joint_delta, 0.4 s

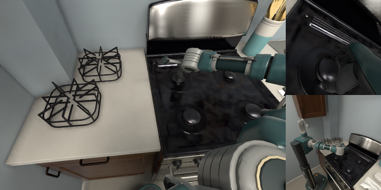R joints 101 88 -121 108 45 -57 79, 471 -474 29, 0 0 -100, 76 -65 -1, 41, tips 16 9 124, 14 86 125, 6 45 63, -11 43 56, -22 42 51. Torso joints 755. Base. Head -31 52. Camera 117 -45 555, 53 -31 -79, -51 -86 0

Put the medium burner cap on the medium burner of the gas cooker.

R493496497494495509508485t500512499i501488499m500500500r500500500l501500501 B500500500
